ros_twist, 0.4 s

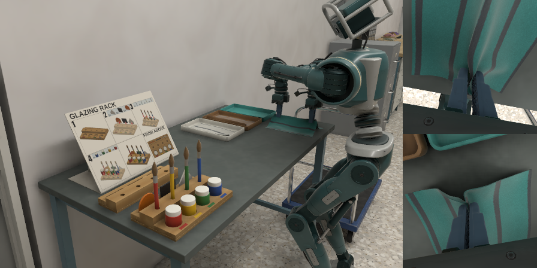R 396 -151 52, 0 1 -100, -5 -100 -1, 2. L 218 -140 56, 0 0 -100, -5 -100 0, 8. Base. Camera -254 1583 614, 52 -78 -35, -83 -55 -1

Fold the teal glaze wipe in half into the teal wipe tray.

right_twist: {linear: {x: 0.011, y: -0.003, z: 0.098}, angular: {x: 0.00, y: 0.00, z: 0.00}}
right_gripper: {position: 0.000}
left_twist: {linear: {x: 0.014, y: -0.002, z: 0.099}, angular: {x: 0.00, y: 0.00, z: 0.00}}
left_gripper: {position: 0.004}
cmd_vel: {linear: {x: 0.000, y: 0.000}, angular: {z: 0.000}}
